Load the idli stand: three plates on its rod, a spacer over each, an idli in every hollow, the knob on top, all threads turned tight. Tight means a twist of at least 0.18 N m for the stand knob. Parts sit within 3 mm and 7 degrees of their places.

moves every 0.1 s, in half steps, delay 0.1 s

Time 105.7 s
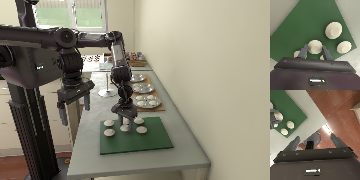C525 R441603412500600500452500412110e373518386 L487646453500600500420500559049e470549521

L518470584500498500500e515476573
L524488602500496500500e512482585
L525496608500496502500
L523498608500496502500
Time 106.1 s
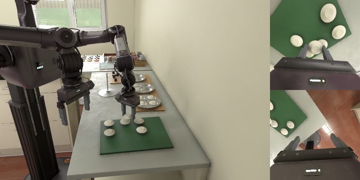C525 R441603412500600500452500412110e373518386 L491639470501600500418500558049e473544537

L522498606500496500500
L522498604500496500500
L522496604
L522498604502496500500e482494571
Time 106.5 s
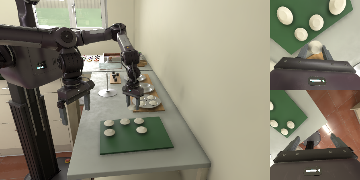C525 R442603412500600500452500412110e373518386 L497639493500600500417500555049e472544558

L522498604
L524496602500496500500
L522496604500496500500
L522496604500496500500
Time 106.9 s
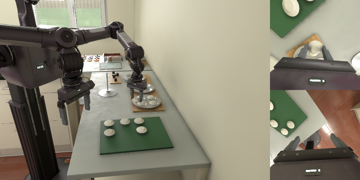C525 R442603412500600500452500412110e373518386 L502638516500600500415500553049e466544575

L522498604502496500500
L522498602502496500500
L522496602e469504544
L522496602500496498500e470504538
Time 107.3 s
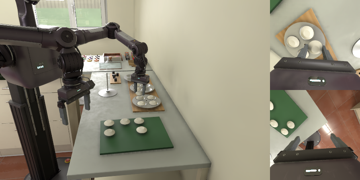C525 R442603412500600500452500412110e373518386 L508638539500600500414500550049e459546589

L524496602500496498500
L522496604502496500500
L522496602502496500500
L522496602502496500500
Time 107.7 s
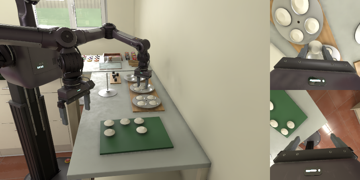C525 R442603412500600500452500412110e373518386 L513638562500600500412500548049e452548597

L522496602500496500500
L522496600500496500500
L519500596
L518504586502498498500
